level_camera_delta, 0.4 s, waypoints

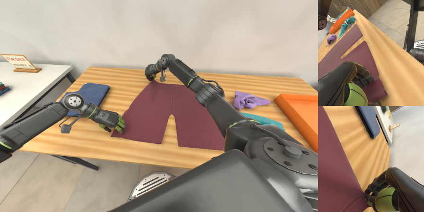R -53 465 643, 1 90 43, -99 -4 10, 0, tips 18 44 124, 21 58 127, 4 52 125, -12 47 122, -27 49 109. L -226 501 251, 2 100 0, -99 2 10, 43, tips 15 -18 125, 21 -76 125, 4 -76 125, -12 -76 122, -28 -78 110. Base. Head -22 50. Camera 529, 0 77 64, 100 0 0

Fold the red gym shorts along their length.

R500500500t499513495i499486495m500497498r500500500l500500500 L499514501500500501499t500500500i500500500m500500500r500500500l500500500 B500500500
